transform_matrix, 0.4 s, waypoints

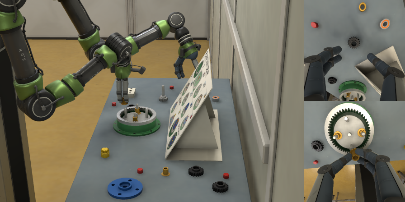R 348 122 122, 0 0 -100, 7 -100 0, 7, tips 0 -13 146, 12 11 146, -12 12 147. L 560 409 108, 0 0 -100, 82 -58 0, 59, tips 0 39 146, 12 -37 147, -12 -37 146. Base. Camera 748 -1570 852, -16 91 -39, 99 16 -2
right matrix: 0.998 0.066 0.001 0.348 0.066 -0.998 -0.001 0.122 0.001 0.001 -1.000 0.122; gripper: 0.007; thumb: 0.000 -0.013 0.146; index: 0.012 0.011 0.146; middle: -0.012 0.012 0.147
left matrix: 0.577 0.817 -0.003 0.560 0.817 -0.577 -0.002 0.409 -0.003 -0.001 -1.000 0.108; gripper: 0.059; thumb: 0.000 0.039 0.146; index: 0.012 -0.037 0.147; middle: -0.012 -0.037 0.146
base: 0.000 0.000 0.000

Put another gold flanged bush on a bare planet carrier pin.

right matrix: 0.996 0.084 0.001 0.349 0.084 -0.996 0.004 0.137 0.001 -0.004 -1.000 0.108; gripper: 0.000; thumb: 0.000 -0.004 0.142; index: 0.012 0.004 0.144; middle: -0.012 0.002 0.144
left gripper: 0.060; thumb: 0.000 0.040 0.146
